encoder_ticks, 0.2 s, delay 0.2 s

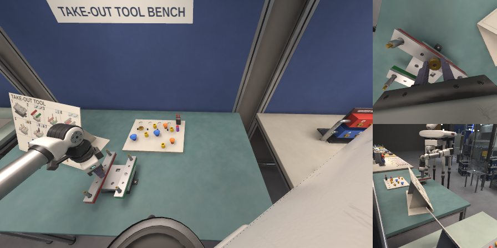R joints -77 98 94 118 85 82 32, 649 134 92, 0 0 -100, 96 30 0, 29. Torso joints 681. Base. Camera 242 -40 626, 62 -35 -70, -49 -87 0
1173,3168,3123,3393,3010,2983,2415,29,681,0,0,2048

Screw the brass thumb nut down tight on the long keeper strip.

1172,3152,3113,3392,3020,2998,2991,0,681,0,0,2048
